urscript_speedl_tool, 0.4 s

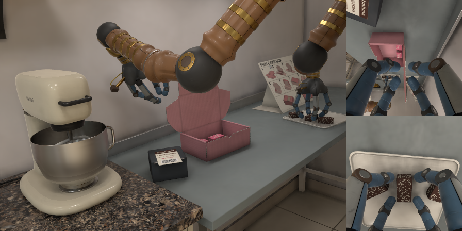R 629 460 1438, 0 100 0, 16 0 99, 65, tips 0 -42 179, 42 0 179, 0 42 179, -43 0 179. L -78 239 1135, 46 82 34, -89 41 22, 32, tips 0 26 179, 25 0 179, 0 -26 179, -25 0 179. Base. Camera 1351, -2 27 96, 100 8 0

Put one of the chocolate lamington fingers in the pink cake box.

speedl(in_tool([0.000, 0.000, 0.009, 0.00, 0.00, 0.00]), a=5) # right
rq_move(179) # right
set_thumb([0.000, 0.012, 0.000]) # right
set_index([-0.013, 0.000, 0.000]) # right
set_middle([0.000, -0.008, 0.000]) # right
set_ring([0.010, 0.000, 0.000]) # right
speedl(in_tool([0.000, 0.000, 0.000, 0.00, 0.00, 0.00]), a=5) # left
rq_move(214) # left
set_thumb([0.000, 0.000, 0.000]) # left
set_index([0.000, 0.000, 0.000]) # left
set_middle([0.000, 0.000, 0.000]) # left
set_ring([0.000, 0.000, 0.000]) # left
set_base([0.000, 0.000, 0.000])
